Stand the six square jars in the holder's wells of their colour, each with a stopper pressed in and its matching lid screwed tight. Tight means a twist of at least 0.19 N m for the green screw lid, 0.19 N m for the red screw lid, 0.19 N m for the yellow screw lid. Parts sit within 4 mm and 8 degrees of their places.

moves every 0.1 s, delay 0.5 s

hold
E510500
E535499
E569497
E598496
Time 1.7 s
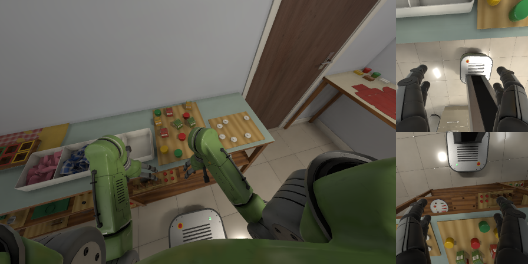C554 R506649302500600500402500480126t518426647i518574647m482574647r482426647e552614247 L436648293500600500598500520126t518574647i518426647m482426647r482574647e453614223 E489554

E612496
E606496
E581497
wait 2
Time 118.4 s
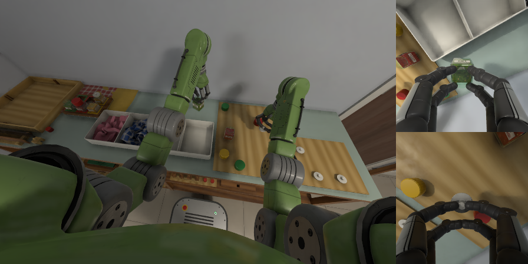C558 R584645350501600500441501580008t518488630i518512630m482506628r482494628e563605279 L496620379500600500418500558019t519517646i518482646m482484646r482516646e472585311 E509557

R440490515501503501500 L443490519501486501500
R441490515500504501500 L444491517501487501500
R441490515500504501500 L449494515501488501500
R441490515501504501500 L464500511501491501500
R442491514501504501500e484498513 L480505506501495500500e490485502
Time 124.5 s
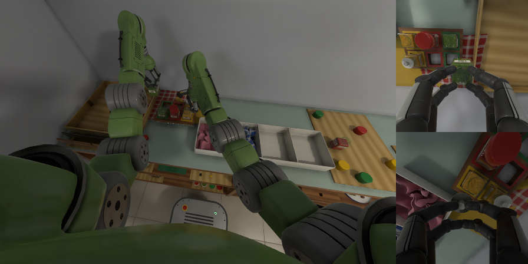C558 R499638374501600500458500591008t518488630i518512630m482506628r482494628e526596304 L440616399500600501401500513018t519517646i518482646m482484646r482516646e448574324 E509557

Li502519492m502518493r502482492
Li502519492m502518493r502482492
Li502519492m502518493r502482492
Li502519492m502518493r502482492
R500499499 Li502519492m502518493r502482492
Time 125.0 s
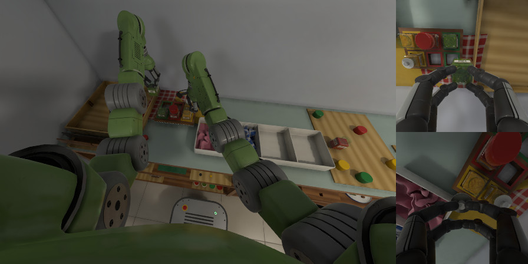C558 R498637374500600500458500591008t518488630i518512630m482506628r482494628e525595304 L439616399500600501401500513018t519517646i518482646m482484646r482516646e447574324 E509557

R496498501500497500500 Li502519492m502518493r502482492
R490497504500494500500 Li502519492m502518493r502482492
R483498509500491501500 Li502519492m502518493r502482492
R481501511501490501500 Li502519492m502518493r502482492
R487504508501493501500 Li502519492m502518493r502482492
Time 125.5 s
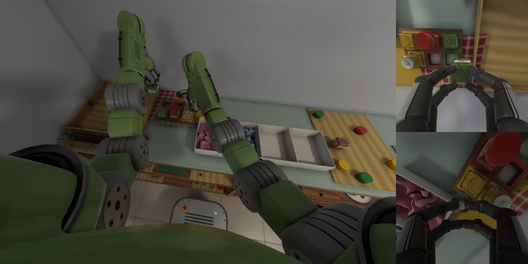C558 R498637374500600500458500591008t518488630i518512630m482506628r482494628e525595304 L439616399500600501401500513018t519517646i518482646m482484646r482516646e447574324 E509557

R494505503501496501500 Lt498488495i502519492m502518493r502482492
R499503499 Li502519492m502518493r502482492
R501500498 Li502519492m502518492r502482492
Li502519492m502518492r502482492
Rr500505498 Li502519492m502518492r502482492
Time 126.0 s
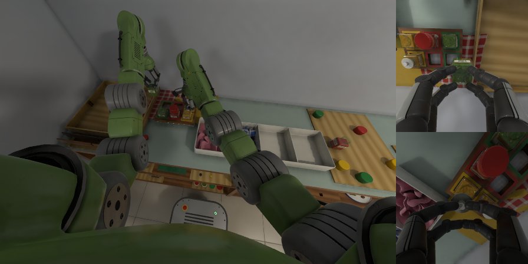C558 R491638378500600500446500584008t518488630i518512630m482506628r482494628e521586308 L439616399500600501401500513018t519517646i518482646m482484646r482516646e447574324 E509557

R501500497 L501499498i502519492m502518492r502482492
R501503496m500495497 L505504498i502519492m502518492r502482492
R501507496 L511511499i502519492m502518493r502482493
R502510496i500490494 L519521499i502519492m502518493r502482493
R502511497 L524529500i502519492m502518492r502482492
